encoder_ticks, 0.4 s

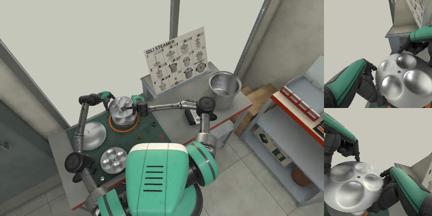R joints 98 46 -92 111 41 -75 100, 591 -119 157, 27 18 -95, 90 -39 19, 61, tips 14 -4 124, 14 100 125, 6 44 72, -10 40 65, -21 39 58. L joints 92 14 -72 50 93 -63 -7, 667 -10 169, -14 -19 -97, -74 67 -3, 62, tips 12 8 123, 14 -95 127, 7 -44 72, -10 -41 64, -21 -39 58. Torso joints 229. Base. Camera -116 91 1252, 46 -28 -84, -52 -86 0
3168,2574,1004,3316,2512,1190,3182,61,14,-4,124,14,100,125,6,44,72,-10,40,65,-21,39,58,3100,2209,1233,2616,3109,1333,1966,62,12,8,123,14,-95,127,7,-44,72,-10,-41,64,-21,-39,58,229,0,0,2048

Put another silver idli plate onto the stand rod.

3160,2576,998,3328,2476,1192,3202,59,15,-3,125,15,98,126,6,44,72,-10,40,64,-21,40,59,3093,2228,1230,2658,3093,1357,1982,48,15,4,125,15,-98,126,7,-43,73,-10,-41,64,-21,-39,58,229,0,0,2048
